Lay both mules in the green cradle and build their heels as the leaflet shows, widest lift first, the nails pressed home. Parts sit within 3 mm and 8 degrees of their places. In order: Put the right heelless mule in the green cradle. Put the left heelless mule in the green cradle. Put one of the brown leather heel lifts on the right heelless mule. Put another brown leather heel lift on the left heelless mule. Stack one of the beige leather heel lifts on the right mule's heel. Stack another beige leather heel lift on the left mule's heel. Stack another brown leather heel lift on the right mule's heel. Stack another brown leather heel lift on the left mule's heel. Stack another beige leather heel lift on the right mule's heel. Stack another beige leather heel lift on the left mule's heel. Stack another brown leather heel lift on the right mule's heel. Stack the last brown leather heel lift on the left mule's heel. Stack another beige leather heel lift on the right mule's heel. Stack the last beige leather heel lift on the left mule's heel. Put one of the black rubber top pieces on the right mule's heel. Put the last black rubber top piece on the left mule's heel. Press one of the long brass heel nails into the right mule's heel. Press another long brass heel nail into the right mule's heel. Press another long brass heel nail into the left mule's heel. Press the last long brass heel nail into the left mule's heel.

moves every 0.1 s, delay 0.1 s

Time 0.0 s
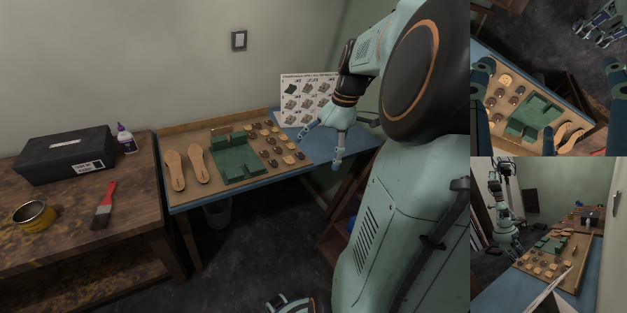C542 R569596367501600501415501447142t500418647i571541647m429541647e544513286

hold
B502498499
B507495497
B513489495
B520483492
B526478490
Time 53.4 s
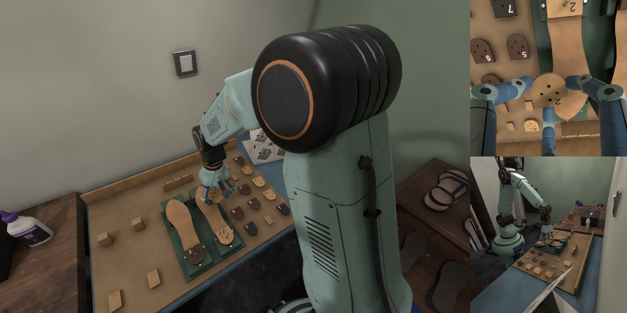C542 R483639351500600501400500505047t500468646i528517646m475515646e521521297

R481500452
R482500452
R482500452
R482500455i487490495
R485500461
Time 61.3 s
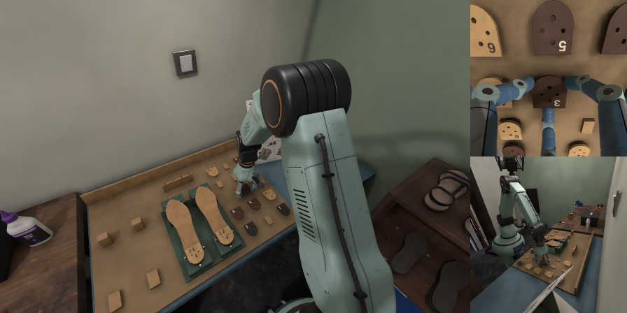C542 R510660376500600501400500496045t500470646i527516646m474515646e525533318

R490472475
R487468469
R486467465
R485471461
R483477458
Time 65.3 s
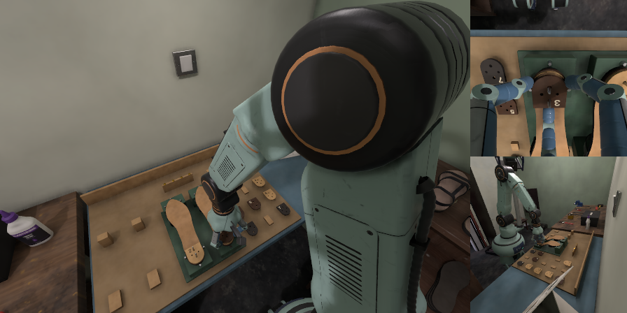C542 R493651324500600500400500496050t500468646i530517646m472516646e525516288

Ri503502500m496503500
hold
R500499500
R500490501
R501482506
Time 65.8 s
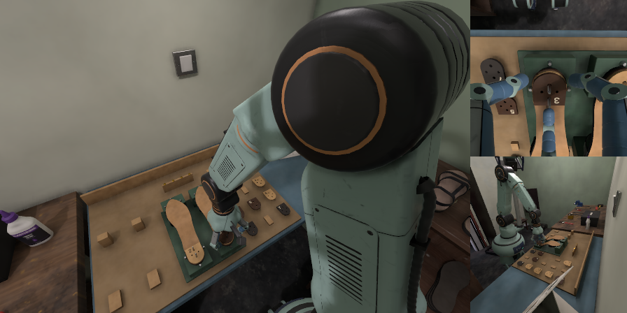C542 R493650324500600500400500496061t500461646i533519646m467519646e526515286

R503481521500502500500
R505485537500503500500
R506491549500504500500
R506496554500504500500
R507498556500504499500
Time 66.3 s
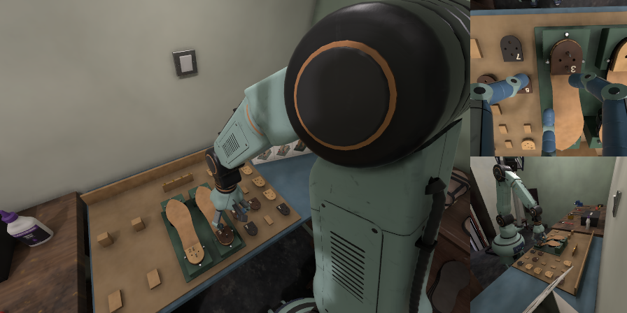C542 R495642342499600500400499501061t500461646i533519646m467519646e526517293

R507499555501504499500
R507499555501504500500
R507498556501504500500
R507498556501504500500
R507499556501504500500
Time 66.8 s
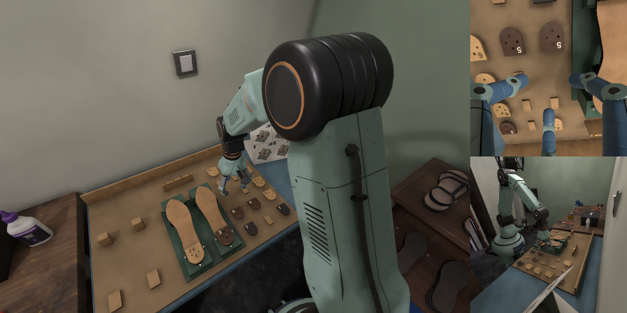C542 R499641372500600499400500508061t500461646i533519646m467519646e524527310

R507501556501504500500
R507504556501504500500
R506510555501504500500
R506516552501504500500
R506522550501504500500
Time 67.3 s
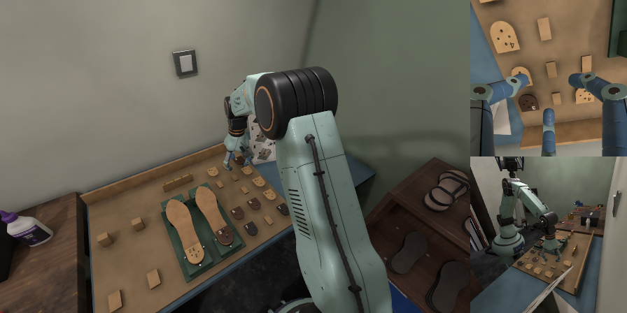C542 R502643402500600499401500515061t500461646i533519646m467519646e523545329

R506525545501504500500
R504522536
R502517525501502500500
R501509513
hold
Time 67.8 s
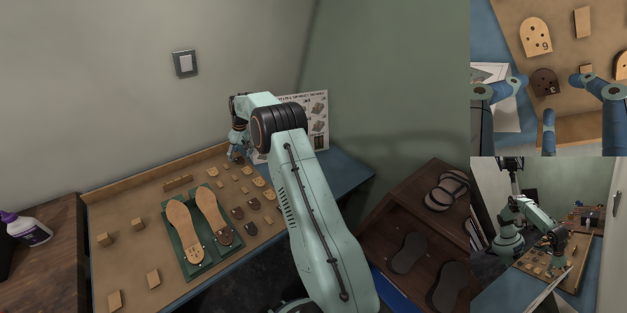C542 R504654421500600499402500521061t500461646i533519646m467519646e523564342

hold
hold
R502509500501501500500
R504517501501502500500
R503519500
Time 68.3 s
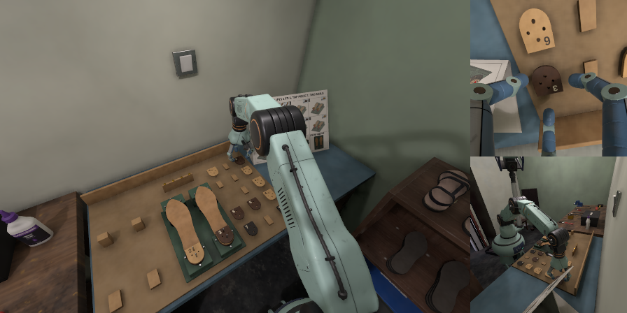C542 R505657422500600500402500522061t500461646i533519646m467519646e523565342

R501516500
R500509500
hold
hold
Rt500505500i495497500m504497500
Rt500501500i498499500m501499500
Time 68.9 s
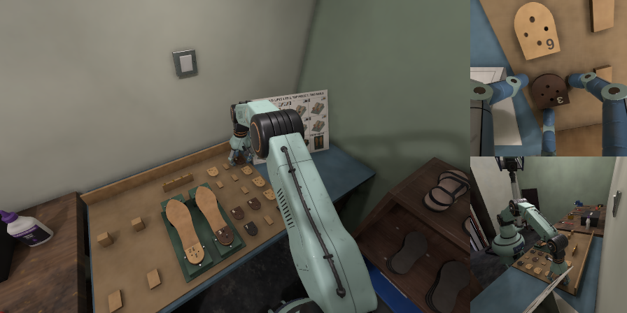C542 R506662422500600500403500522061t500461646i533519646m467519646e523567343

Rt500505499i494496499m506496499
Rt500504500i496498500m503498500
Rm503498501
Rt500503501i497498501m503499501
Rt500498500i501500500m503498500
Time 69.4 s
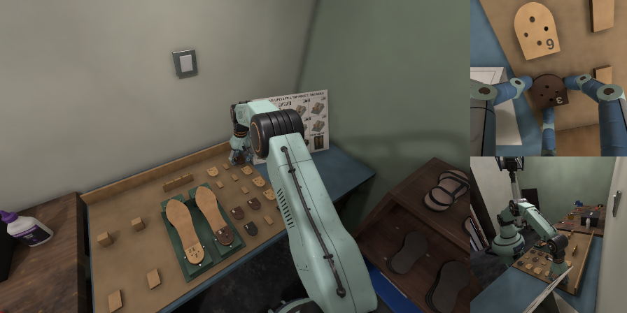C542 R506662422500600500403500522049t500467646i528516647m472516647e523567343

Rt500503499i496497498m504498498
R499499499t500507498i491495497m508495497
R498495495t500511497i487493496m511494496
R496488489
R494479481i489493496
R491472473i490493496m510494496
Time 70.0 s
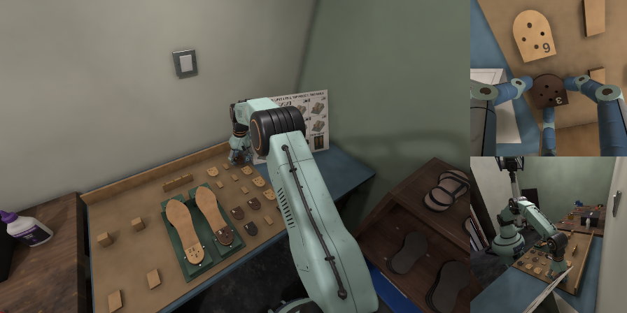C542 R504658418500600501403500522046t500468646i526516646m474515646e523560339

R489468468
R488466463
R486471459
R485477455
R484485453
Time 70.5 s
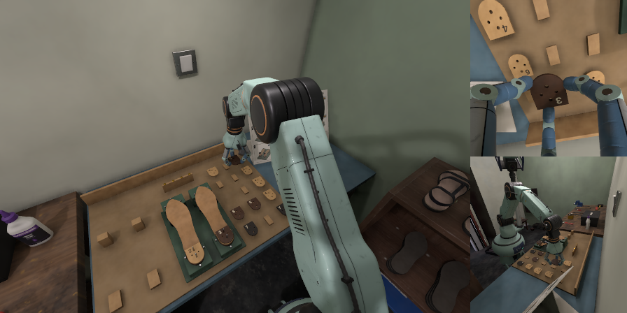C542 R498642399500600501403499522046t500468646i526516646m474515646e521538323

R483492451
R482497450
R483499450
R483500450i490492496m509493497
R483500450
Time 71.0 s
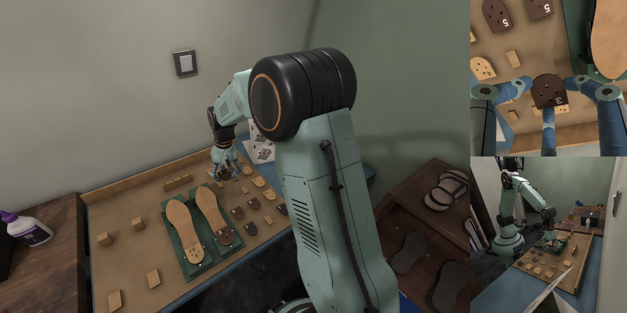C542 R489639372500600501403499522046t500468646i526515646m474515646e520526306

R483500450
R483500450
R483500451499499500500
R483499450
R483499450
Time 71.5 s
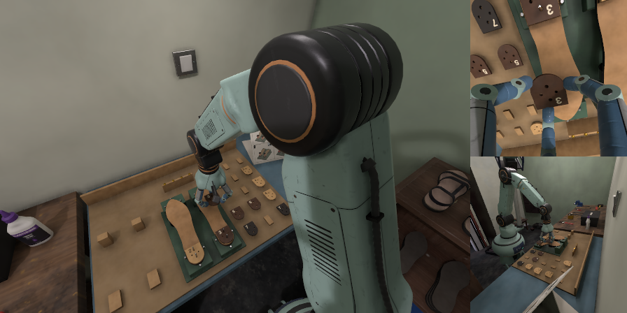C542 R480639345500600501402500522046t500468646i526515646m474515646e521519292

R483500451
R484500453i491491496
R485500456
R487500462
R491500474
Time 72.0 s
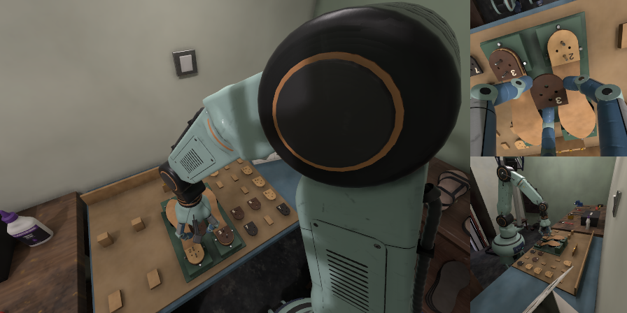C542 R472639321500600501402500522046t500468646i526515646m474515646e522515284

R495500486
R498500496499500500500
hold
hold
hold
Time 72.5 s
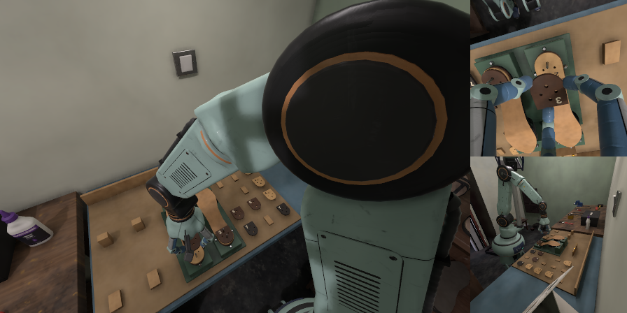C542 R470639314500600500402500522046t500467646i527514646m474515646e522515281

hold
hold
R501505495
R502511490
R503513490500499500500
R502512493
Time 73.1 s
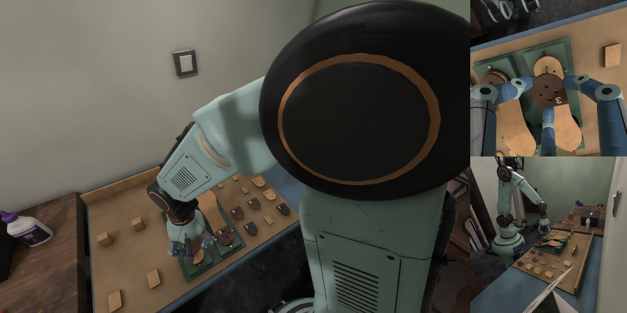C542 R471642311500600500402500521046t500467646i527514646m474515646e520515282

R501508497
R500505499
R500503501
R500504501
R500507501i490493496m508493497
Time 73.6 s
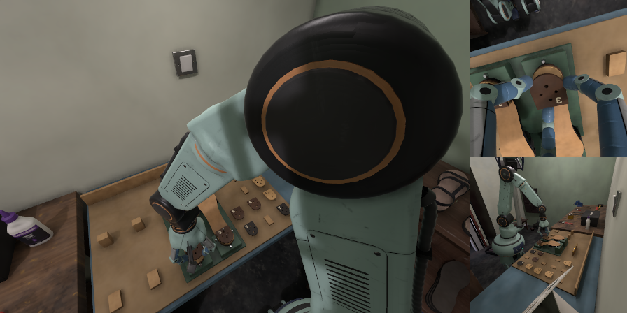C542 R471646310500600500402500521046t500467646i527514646m474515646e518516283

R500510500
R500510500
R500509500
hold
hold
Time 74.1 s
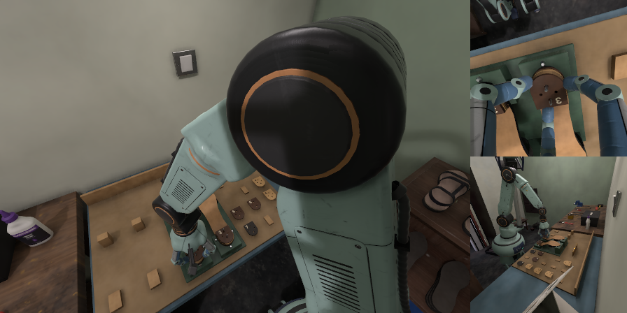C542 R471650310500600500402500521046t500468646i526515646m473514646e516518285

R500500500
Rt500510497i491491497
Rt500508498i493494498m507495498
Rt500503499i498498499m502498499
Rt500499500i501501500m499501500
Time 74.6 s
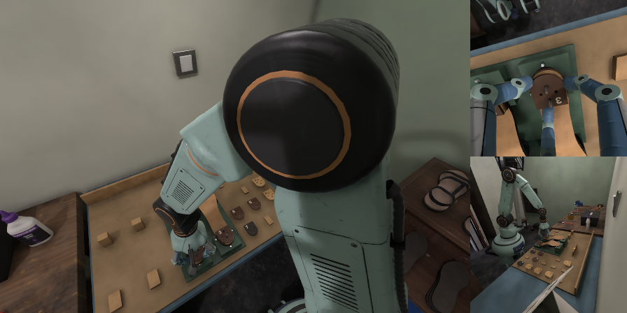C542 R471651310500600500402500521047t500467646i527515646m473515646e515518285

Rt500497500i503502500m497502500
Rt500495500i504502500m496502500
hold
Rt500498500i504502500m497502500
Rm498502500
R500499500m498502500
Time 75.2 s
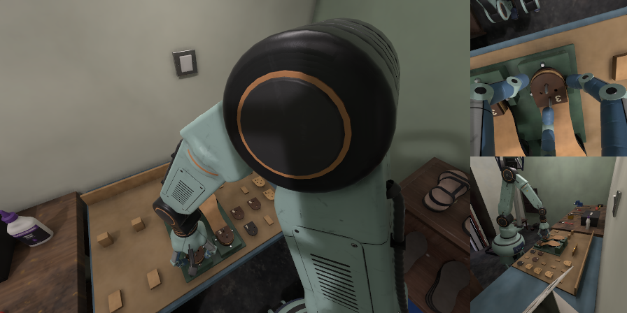C542 R471651310500600500402500521058t500462646i532518646m468518646e515518285

R500491500i501501500
R500483504
R501482517500499500500t500499500
R502484532500498500500
R502490544500497500500
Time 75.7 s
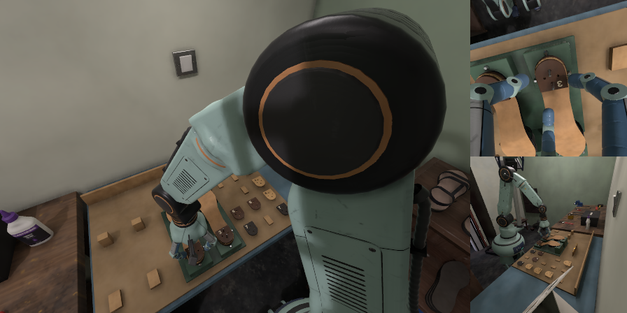C542 R471643318499600500402499519060t500461646i533519646m467519646e519516285

R502496550500496500500
R502499551500496500500
R502499551500496500500
R502499551501496500500
R502499552501496499500
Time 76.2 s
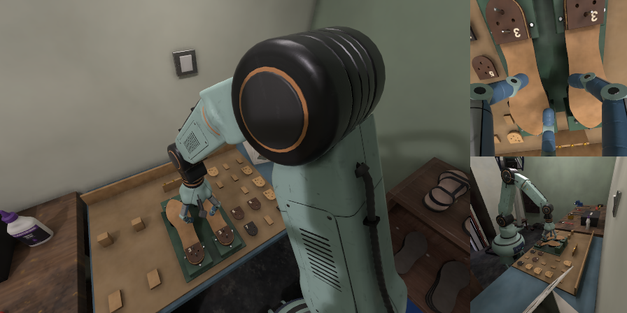C542 R472642345499600499401499512061t500461646i533519646m467519646e516522296

R502499552501496499500
R502499552501497500500
R503499552501497500500
R502499551501496500500
R502498550501496500500
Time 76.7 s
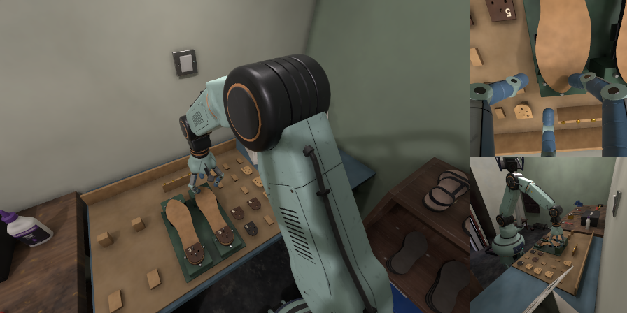C542 R473641373500600499400500505061t500461646i533519646m467519646e512533312

R502499550501496500500
R502500551501496501500
R502503549501497501500
R502516538501498500500
R501530524501498500500
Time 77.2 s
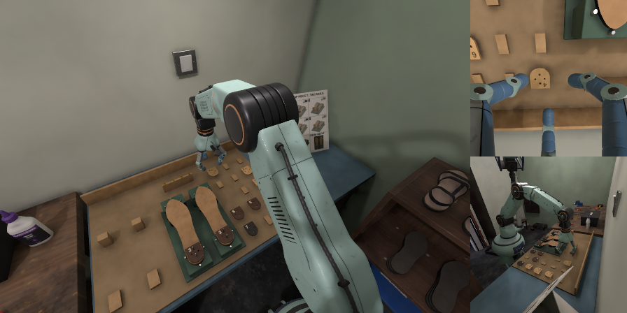C542 R474643399500600499400500498061t500461646i533519646m467519646e510549327

R500532512
R500526504
R500515500
hold
hold
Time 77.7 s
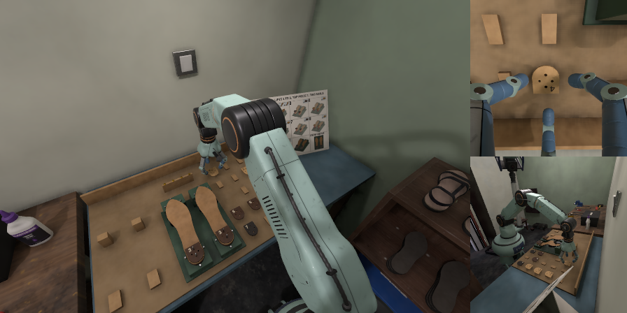C542 R474654402500600500400500497061t500461646i533519646m467519646e509555331

hold
hold
R502509501i499500500
R504517501500499500500t500504499i495497499m505498499
R503518501t500500501i500500501m500500501
R501515501t500503499i496498499m504498499
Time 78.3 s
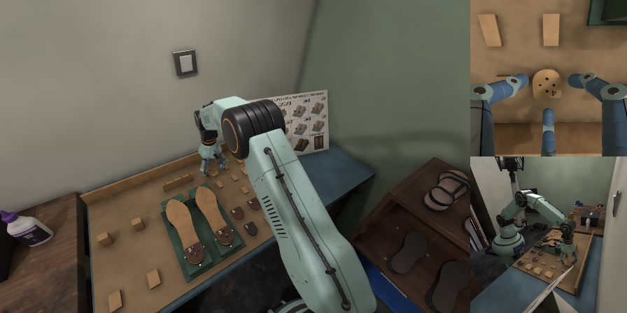C542 R475659402500600500400500496057t500463646i531518646m469518646e509558333

R500509500t500500501i502501501m499501501
hold
hold
hold
Rt500506500i495497500m504497500
hold
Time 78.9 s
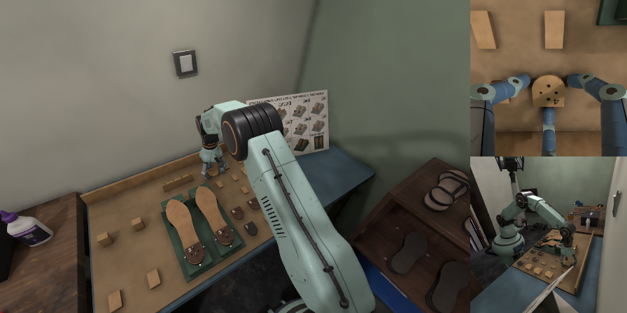C542 R475662403500600500400500496058t500463647i532519647m468519647e508559333

Rt500506500m505497500
Rt500505500i495497500m505497500
Rt500502499i498498499m502499499
Rt500505498i493496497m505497498
Rt500508497i489494496m509495497
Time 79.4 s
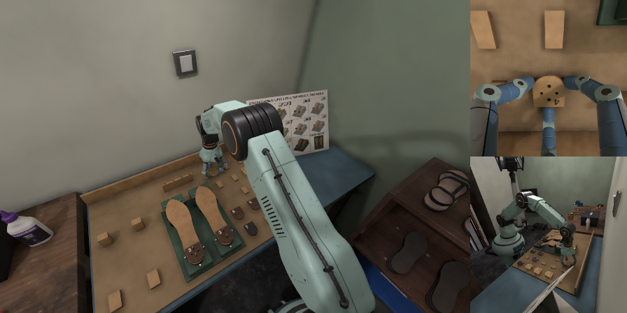C542 R475662403500600500400500496046t500470647i527516647m473515646e508559333

Rt500510497i488493496m511494496
Ri489493496
hold
R500500499
R501495495
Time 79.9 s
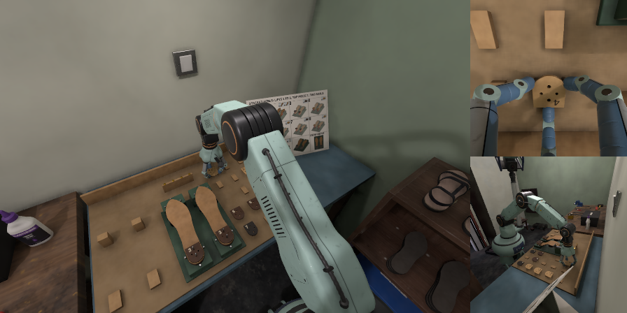C542 R475662402500600500400500496044t500471647i526516646m474515646e508559333

R502488489
R504480480
R506473473
R507468468
R508467464
